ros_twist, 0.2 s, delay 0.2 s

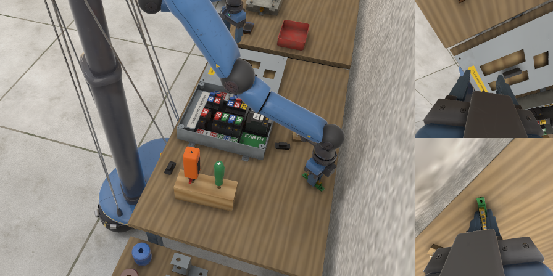R 424 -573 18, 0 0 -100, -95 -32 0, 15. L 435 117 123, 0 0 -100, 29 -96 0, 60. Base. Camera -172 -1092 1102, 24 58 -78, 93 -38 0

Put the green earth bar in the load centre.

right_twist: {linear: {x: -0.017, y: 0.030, z: 0.141}, angular: {x: 0.00, y: 0.00, z: 0.20}}
right_gripper: {position: 0.000}
left_twist: {linear: {x: 0.000, y: 0.000, z: 0.000}, angular: {x: 0.00, y: 0.00, z: 0.00}}
left_gripper: {position: 0.060}
cmd_vel: {linear: {x: 0.000, y: 0.000}, angular: {z: 0.00}}
